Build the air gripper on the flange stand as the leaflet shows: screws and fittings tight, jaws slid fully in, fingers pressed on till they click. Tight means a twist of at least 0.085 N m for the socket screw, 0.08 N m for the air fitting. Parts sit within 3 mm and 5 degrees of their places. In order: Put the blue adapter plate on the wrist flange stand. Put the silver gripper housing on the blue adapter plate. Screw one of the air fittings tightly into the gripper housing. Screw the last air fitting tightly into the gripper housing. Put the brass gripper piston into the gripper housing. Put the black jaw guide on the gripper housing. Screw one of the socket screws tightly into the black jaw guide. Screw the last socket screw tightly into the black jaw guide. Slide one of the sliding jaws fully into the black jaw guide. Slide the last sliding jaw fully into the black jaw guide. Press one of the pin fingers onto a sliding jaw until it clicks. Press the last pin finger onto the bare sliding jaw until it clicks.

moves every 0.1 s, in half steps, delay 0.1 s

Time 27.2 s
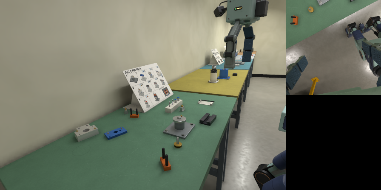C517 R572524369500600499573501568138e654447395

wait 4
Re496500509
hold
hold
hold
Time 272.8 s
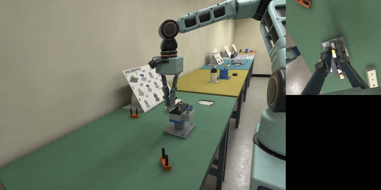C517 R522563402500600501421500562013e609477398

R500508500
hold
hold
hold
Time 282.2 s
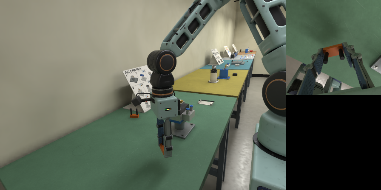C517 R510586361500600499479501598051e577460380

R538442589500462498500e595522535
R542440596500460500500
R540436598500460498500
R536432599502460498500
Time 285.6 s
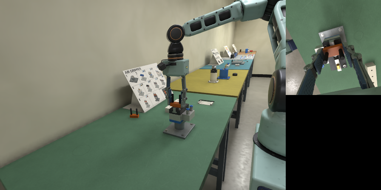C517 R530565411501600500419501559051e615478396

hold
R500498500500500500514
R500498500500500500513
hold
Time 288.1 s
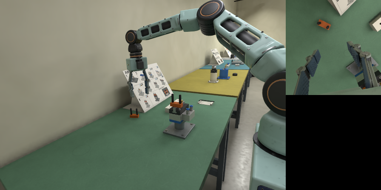C517 R489564450500600498593500536076e563485403

R450572545502584500500
R456578536502564500500
R475568524504538501500
R490554510504518503500
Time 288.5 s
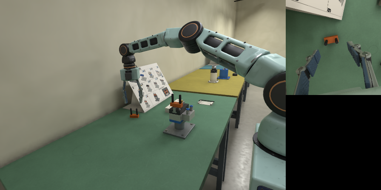C517 R478578458500600499598500480076e547500406

R499528504502504502500
hold
R500504500
hold
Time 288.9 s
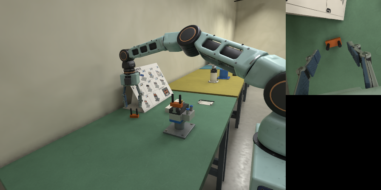C517 R478583459499600499597501476076e546503407

hold
hold
R500514500
R500528500
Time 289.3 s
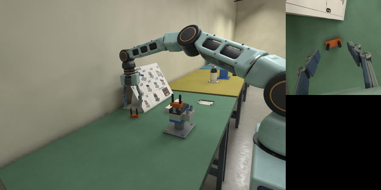C517 R478584459499600500597501476076e546503407

R500538502
R502538502
R502538500
R504536501
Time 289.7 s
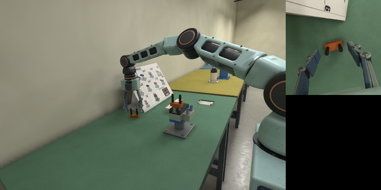C517 R478592459499600500597501476076e546506408

R502534500
R500528498e505512507
R498518498
R500506500
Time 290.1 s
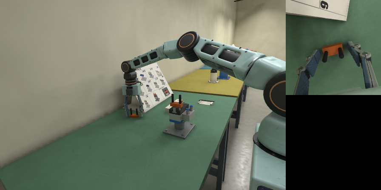C517 R478599459499600499597501476076e546508409

hold
R500498500500500500460
R500500500500500500460
R500500500500500500460
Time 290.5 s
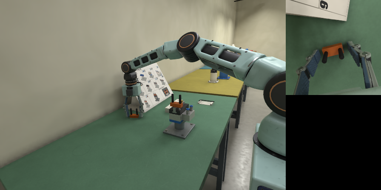C517 R478599459499600500597501476073e546509409

R500500500500500500460
R500500500500500500460
R500500500500500500490
R500500500500500500490
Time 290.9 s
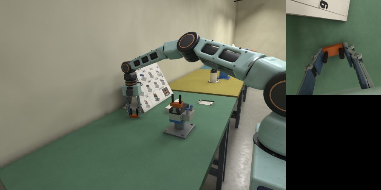C517 R478599459499600500597501476051e546509409

R500500500500500500490
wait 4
R500478500
R500456500
R500450500
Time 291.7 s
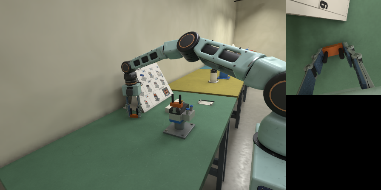C517 R478598459499600500597501476051e546508409

R500458500
R500476500
R500490500
hold
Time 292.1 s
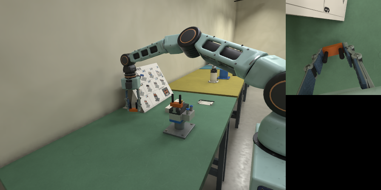C517 R478589459499600500597501476051e546504408

hold
R509480496500502500500
R523458486500506500500
R545440470500510500500e555430490
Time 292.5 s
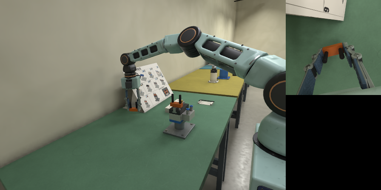C517 R479587459499600500597501476051e547503407

R565434458500514500500e575412482
R581436449498516500500e583406469
R590440444498518500500e583408459
R591448442498518500500
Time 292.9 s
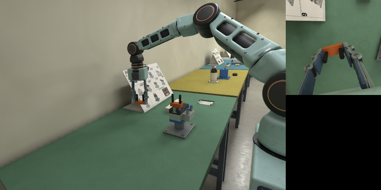C517 R492574450498600501594502466051e563484403

R591452440496518499500
R596452437496518497500
R603452434496518497500e566428413
R607462433498516498500e560434404
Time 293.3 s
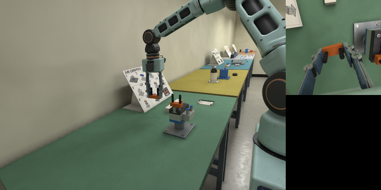C517 R512563437498600501589502454051e579465388

R604474437498516500500
R588490446496516499500
R566504456496512497500
R540520473
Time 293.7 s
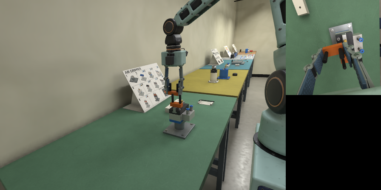C517 R533557423498600501582502443051e589452365

R516528489498502500500
R507520497
R502506500
hold
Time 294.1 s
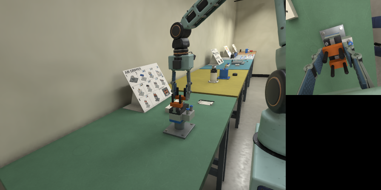C517 R539562420499600500580501441051e589451362

hold
hold
R500502500
R500506500
R500508500
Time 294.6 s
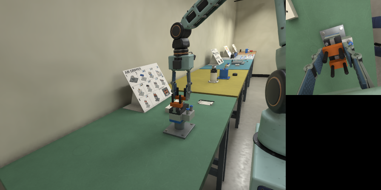C517 R539562420499600500580501441051e589451362

R500506500
R500506500
R498506500
R498504500
